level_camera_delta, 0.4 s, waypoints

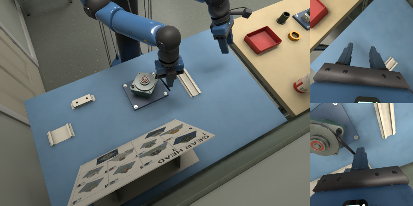R 81 648 372, 12 99 -10, 98 -10 20, 0. L 329 618 541, 47 85 -25, -48 0 -88, 47. Base. Camera 763, 3 92 40, 100 -3 0

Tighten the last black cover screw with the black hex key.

R449500477500500500501 L500500500 B500500500
